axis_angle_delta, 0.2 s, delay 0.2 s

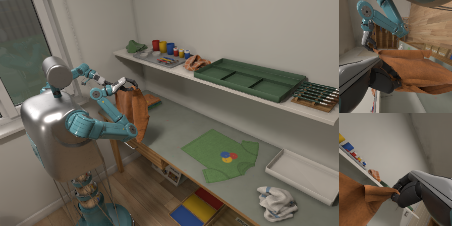R 428 -130 1305, 75 -29 -59, 55 -21 81, 0, tips 13 46 121, 22 57 125, 3 57 124. L 433 176 1220, 67 -15 -72, 9 99 -12, 0, tips 16 -44 123, 22 -56 126, 2 -49 123. Base. Camera -225 -1204 1875, 55 65 -52, 73 -68 -9

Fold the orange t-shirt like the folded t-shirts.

right position: -0.3 -0.5 0.1; rotation: 0.87 -0.48 0.10 0.3; thumb: 0.7 3.0 -1.8; index: -0.2 -2.6 -1.3; middle: 0.2 -1.2 -0.6
left position: -0.2 -0.4 0.2; rotation: 0.80 -0.52 0.30 0.3; thumb: 0.4 -3.5 -2.1; index: -0.3 2.9 -1.5; middle: 0.2 0.8 -0.4
base: -3.6 -6.5 0.0
